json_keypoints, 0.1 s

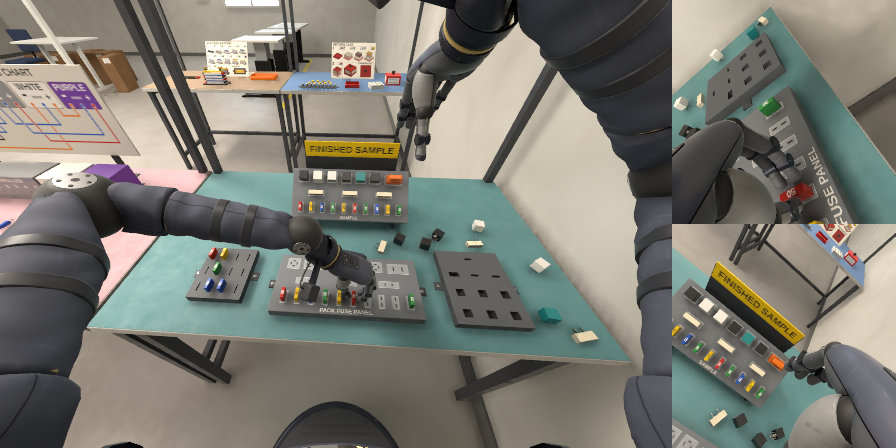R 494 -123 399, 0 0 -100, 100 0 0, 96, tips 15 -12 123, 21 106 124, 4 106 125, -13 107 122, -28 104 102. L 391 -44 57, -1 -1 -100, 0 100 -1, 13, tips 14 -32 124, 25 -60 125, 6 -60 125, -10 -43 58, -22 -41 53. Base. Head 0 45. Camera 132 0 556, 71 0 -71, 0 -100 0
{"right": {"points": [494.5, -123.4, 519.2, 436.4, -123.4, 399.2, 552.4, -123.4, 399.2], "thumb": [14.9, -12.0, 123.1], "index": [21.1, 105.7, 124.2], "middle": [3.9, 106.2, 125.3], "ring": [-12.5, 106.7, 121.6], "little": [-28.2, 104.4, 102.2]}, "left": {"points": [392.2, -43.5, 176.7, 391.5, -27.9, 56.6, 391.4, -60.5, 56.8], "thumb": [14.5, -32.4, 124.3], "index": [24.7, -59.8, 125.3], "middle": [6.5, -60.3, 125.3], "ring": [-9.8, -42.5, 57.6], "little": [-21.9, -40.9, 52.6]}, "base": [0.0, 0.0, 0.000], "head": [0.002, 0.786]}

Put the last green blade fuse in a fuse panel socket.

{"right": {"points": [494.0, -123.2, 519.3, 436.0, -123.2, 399.3, 552.0, -123.2, 399.3], "thumb": [14.9, -11.9, 123.1]}, "left": {"points": [397.3, -20.1, 192.9, 397.5, -4.2, 72.9, 396.6, -37.2, 73.0], "thumb": [15.1, -32.9, 124.3], "index": [23.7, -60.9, 125.3], "middle": [6.5, -60.4, 125.2], "ring": [-9.8, -41.0, 63.0], "little": [-21.5, -40.0, 56.9]}}
